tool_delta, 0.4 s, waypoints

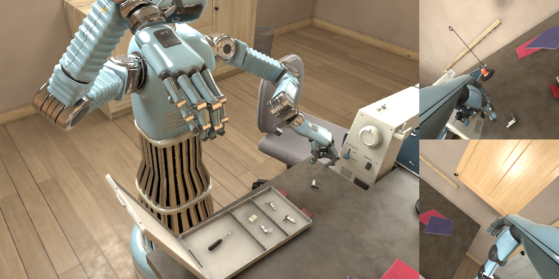R -29 345 539, 0 100 0, 61 0 -79, 108, tips 16 23 126, 25 155 127, 7 155 127, -11 156 122, -28 156 103. L 376 789 919, 0 100 0, -94 0 35, 9, tips 17 -66 127, 16 -113 127, 7 -70 81, -9 -63 72, -20 -61 63. Camera 891, 0 60 80, 100 0 0

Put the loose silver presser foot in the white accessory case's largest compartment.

R500500500 L504499587500500500498t499500500i500500500m501501500r500500500l501500499
